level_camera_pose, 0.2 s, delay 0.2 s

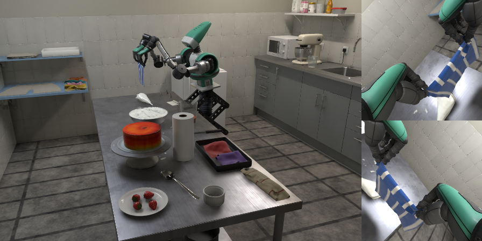R -373 440 2767, -3 100 -2, -75 -3 -66, 0, tips 14 37 125, 20 49 125, 4 50 125, -13 47 122, -27 49 109. L -316 438 2604, -3 100 -1, 100 3 -2, 0, tips 15 -37 125, 21 -49 125, 3 -47 125, -12 -47 122, -28 -49 109. Base. Camera 1594, 0 34 94, 100 1 0
R407610942497600498425497434000t500500500i500500500m500500500r500500500l500500500 L421610901497600499600503498000t500500500i500500500m500500500r500500500l500500500 B500500500

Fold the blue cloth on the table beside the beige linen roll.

R423610947498600498425498434000t503520492i499489495m500495497l499501500 L436610907498600500600502498000t502481493i498510496m502504497r500499500l500499500
